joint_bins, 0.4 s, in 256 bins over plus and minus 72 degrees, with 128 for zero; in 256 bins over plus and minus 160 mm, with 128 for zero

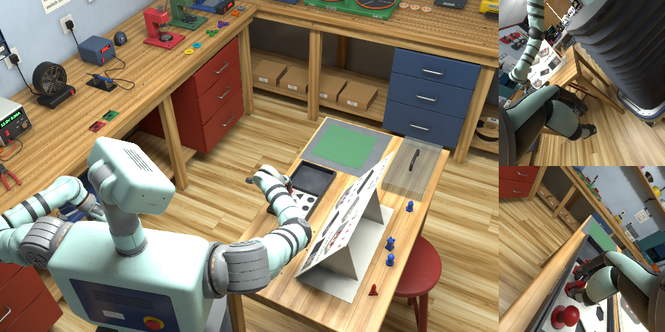R joints 50 25 -46 59 38 -76 87, 625 -210 42, 2 -3 -100, 92 -39 3, 18, tips 12 24 105, 18 52 105, 3 55 106. L joints 2 69 -15 116 122 -83 -43, 301 301 112, 0 0 -100, 0 100 0, 26, tips 12 -20 105, 18 -59 106, 4 -58 105. Torso joints 352. Base. Camera -537 -433 1320, 69 20 -69, 22 -97 -6

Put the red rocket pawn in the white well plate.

128 129 129 130 129 126 128 73 128 128 128 128 130 128 128 128 127 128 128 128 128 128 128 128 83 128 128 128 128 128 128 128 128 128 128 128 128 128
